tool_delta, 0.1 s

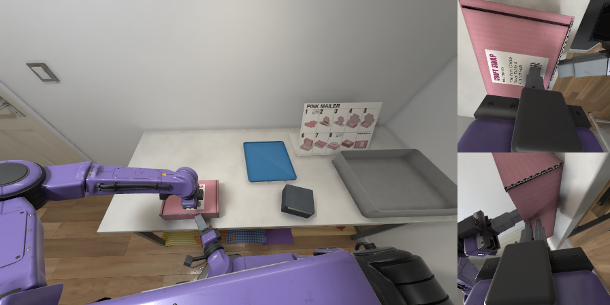R -123 662 188, -51 25 82, 0 96 -29, 8. L -143 639 248, 0 100 6, 1 6 -100, 0. Base. Head -9 50. Camera 724, 0 77 64, 100 0 0

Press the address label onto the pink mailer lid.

R525486459500500499532 L482497463498504500501 B500500500 E500500
